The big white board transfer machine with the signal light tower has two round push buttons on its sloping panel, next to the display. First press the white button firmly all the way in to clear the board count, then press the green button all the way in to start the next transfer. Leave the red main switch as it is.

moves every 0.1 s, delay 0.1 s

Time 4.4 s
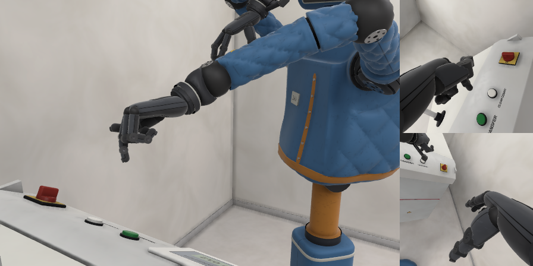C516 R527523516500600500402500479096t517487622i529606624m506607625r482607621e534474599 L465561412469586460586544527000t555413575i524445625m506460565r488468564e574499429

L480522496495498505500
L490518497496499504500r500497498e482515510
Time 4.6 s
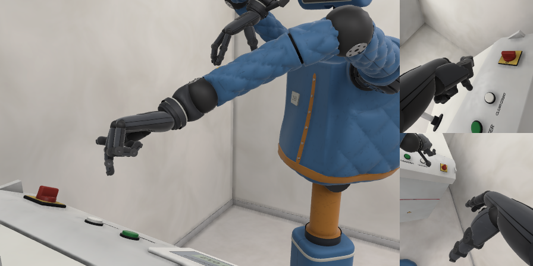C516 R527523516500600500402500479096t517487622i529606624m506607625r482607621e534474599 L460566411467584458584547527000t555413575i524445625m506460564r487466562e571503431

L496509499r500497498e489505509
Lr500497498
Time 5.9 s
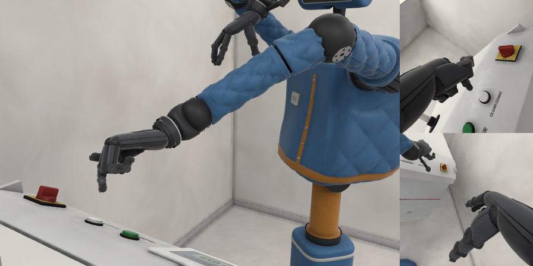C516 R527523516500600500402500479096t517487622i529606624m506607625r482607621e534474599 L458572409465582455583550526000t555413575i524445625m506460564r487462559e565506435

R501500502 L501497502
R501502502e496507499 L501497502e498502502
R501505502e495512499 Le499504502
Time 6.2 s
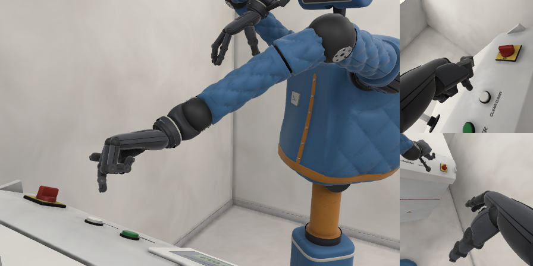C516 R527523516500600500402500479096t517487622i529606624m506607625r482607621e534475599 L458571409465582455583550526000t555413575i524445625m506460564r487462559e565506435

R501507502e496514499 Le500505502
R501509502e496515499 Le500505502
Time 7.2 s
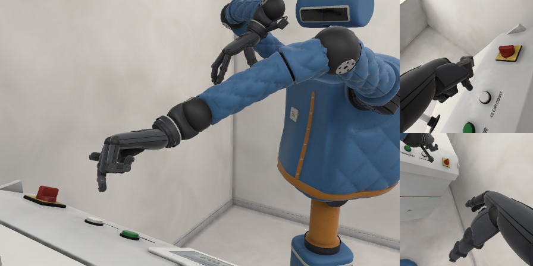C516 R527538516500600500402500479096t517487622i529606624m506607625r482607621e531493598 L458571409465582455583550526000t555413575i524445625m506460564r487462559e568512435

R502521502e497525499 Le502513502
R501521502e497525499 Le502513502
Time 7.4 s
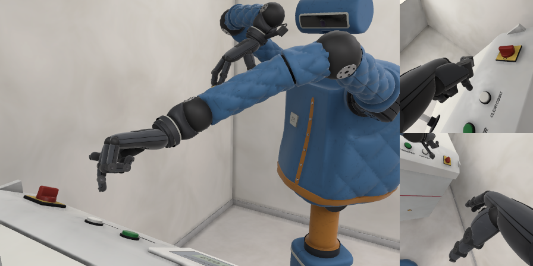C516 R527544516500600500402500479096t517487622i529606624m506607625r482607621e530500598 L458572409465582455583549526000t555413575i524445625m506460564r487462559e569516436

R501521501e497525499 Le502513502
R501521501e497524499 Le502514502
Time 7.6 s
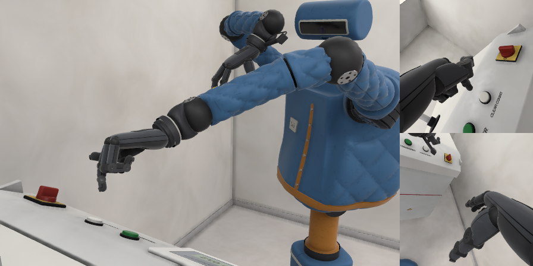C516 R527548516500600500402500479096t517487622i529606624m506607625r482607621e530503598 L458571409465582455583549526000t555413575i524445625m506460564r487462559e570517436

R501520502e497524499 Le502514502
R501518502e497524499 Le501514502
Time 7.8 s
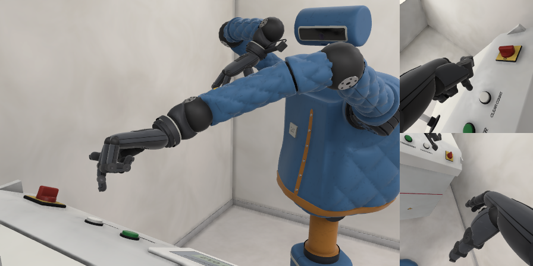C516 R527553516500600500402500479096t517487622i529606624m506607625r482607621e530508597 L458571409465582455583549526000t555413575i524445625m506460564r487462559e571520436

R501517502e497523499 Le501514502
R501516502e498521499 Le501514503
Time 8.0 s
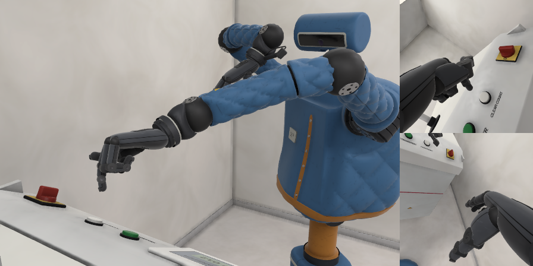C516 R527557516500600500402500479096t517487622i529606624m506607625r482607621e529513597 L458571409465582455583549526000t555413575i524445625m506460564r487462559e572523436

R501515502e499521499 Le501514503
R502513502e498519499 L502499502e500513502
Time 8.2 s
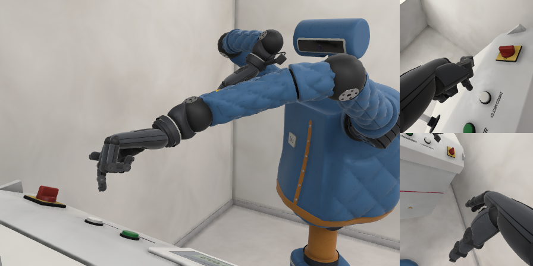C516 R527562516500600500402500479096t517487622i529606624m506607625r482607621e529520597 L458571409465582455583549526000t555413575i524445625m506460564r487462559e573527437

R502511502e498515499 Le499511502
R501509502e498512499 Le498509501
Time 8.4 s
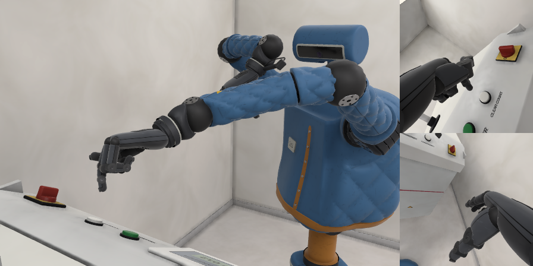C516 R527564516500600500402500479096t517487622i529606624m506607625r482607621e528522597 L458571409465582455583549526000t555413575i524445625m506460564r487462559e573528437

R501507502e497511499 L501499502
R501505501e497509499
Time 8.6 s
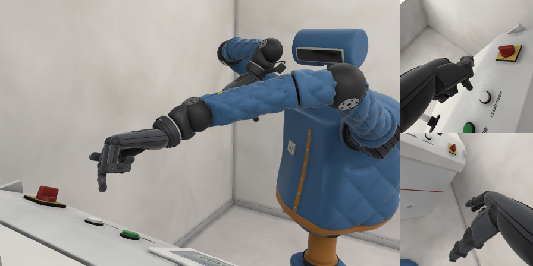C516 R527567516500600500402500479096t517487622i529606624m506607625r482607621e528525597 L458571409465582455583549526000t555413575i524445625m506460564r487462559e573531437

Re498506499
R501500502
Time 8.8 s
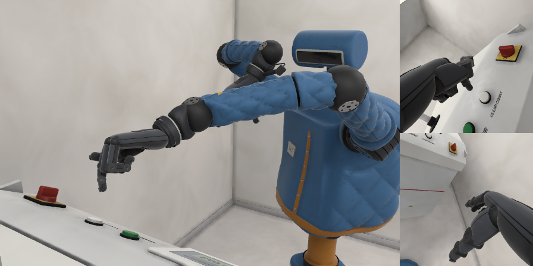C516 R527568516500600500402500479096t517487622i529606624m506607625r482607621e528526596 L458571409465582455583549526000t555413575i524445625m506460564r487462559e573531437

hold
hold
hold
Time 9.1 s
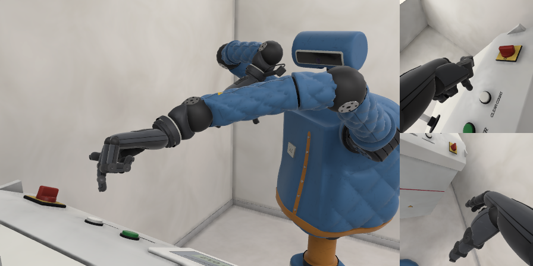C516 R527568516500600500402500479096t517487622i529606624m506607625r482607621e528527597 L458571409465582455583550526000t555413575i524445625m506460564r487462559e573531437

L499507500e495510497
L497514497499500500500e493517493
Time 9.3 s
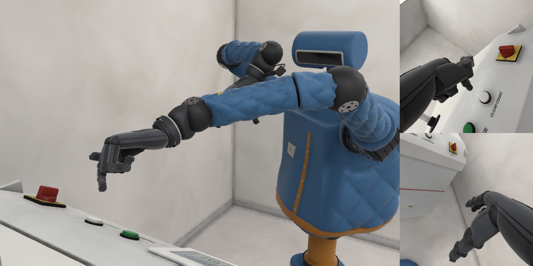C516 R527568516500600500402500479096t517487622i529606624m506607625r482607621e528527597 L458573409465582455583549526000t555413575i524445625m506460564r487462559e573532436

L496518494e492521492
L495517495e492520494
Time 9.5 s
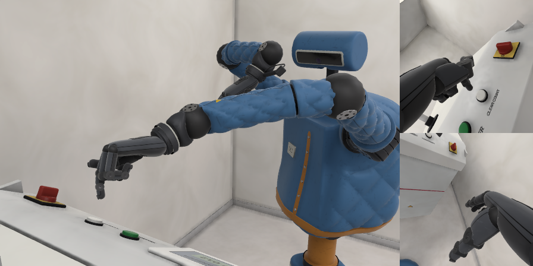C516 R527568516500600500402500479096t517487622i529606624m506607625r482607621e528527597 L456577407465582455583549526000t555413575i524445625m506460564r487462559e572537435

L496516495e492517496
L497512496
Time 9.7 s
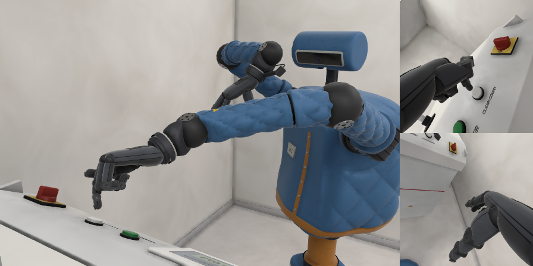C516 R527568516500600500402500479096t517487622i529606624m506607625r482607621e528526596 L455581405465582455583549526000t555413575i524445625m506460564r487462559e570540433

L498510497
L498508497
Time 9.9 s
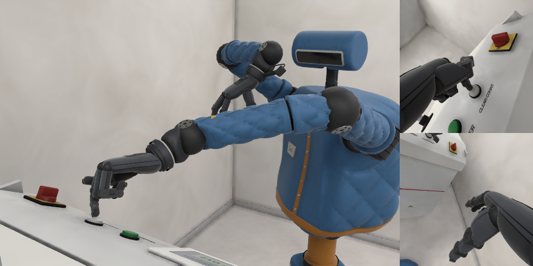C516 R527568516500600500402500479096t517487622i529606624m506607625r482607621e528526597 L455583405465582455583550526000t555413575i524445625m506460564r487462559e570541433

L499508498
L499510497i500498500
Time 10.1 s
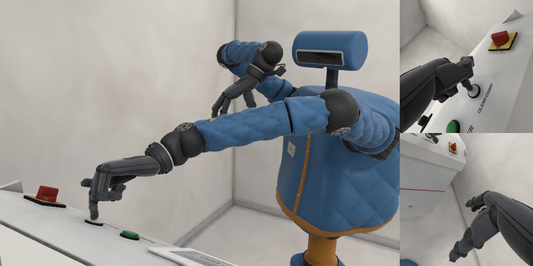C516 R527568517500600500402500479096t517487622i529606624m506607625r482607621e528526597 L454583404464582455583550525000t555413575i524446624m506460564r487462559e569542433

L499511496i500497501
Li500495501
